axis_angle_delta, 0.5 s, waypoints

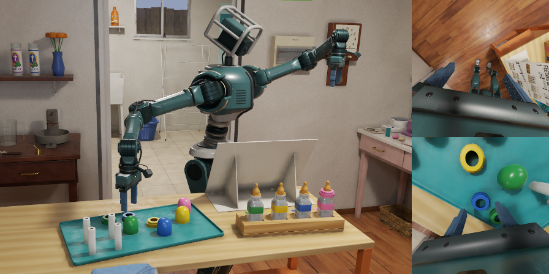R 10 -726 66, 0 0 -100, 20 -98 0, 65. L 494 176 457, 0 0 -100, 0 -100 0, 110. Base. Camera 916 -1865 689, -46 86 -25, 88 48 3

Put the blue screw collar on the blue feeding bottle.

right position: 0.1 -0.1 -4.4; rotation: 0.02 0.00 1.00 8.2
left position: 0.0 0.0 0.0
base: 0.0 0.0 0.0
